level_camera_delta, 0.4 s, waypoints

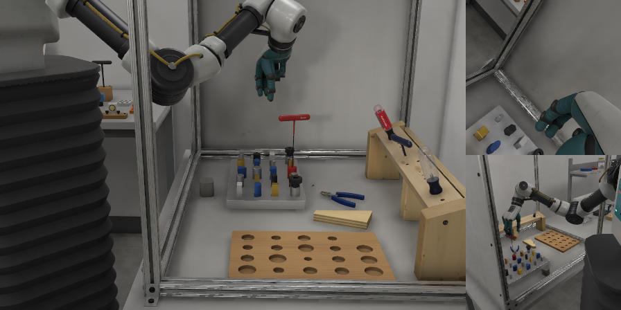R 84 288 1352, 0 100 0, -22 0 97, 44, tips 15 17 125, 24 76 126, 6 77 125, -10 40 66, -21 39 59. Base. Camera 1315, 0 32 95, 100 1 0

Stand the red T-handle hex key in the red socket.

R415512520501500500501t500500499i500500500m500499500r500501500l500500500 B500500500
